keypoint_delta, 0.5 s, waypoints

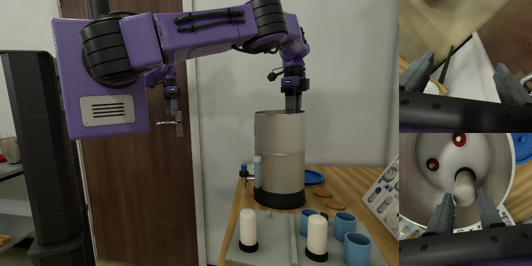R 317 88 779, 0 100 0, 69 0 73, 37. L -140 86 1110, 0 100 0, -37 0 93, 94. Base. Camera 398, -1 17 98, 100 6 0

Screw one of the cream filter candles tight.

R501496500499500502500500501 L500500500500500500501501500 B500500500
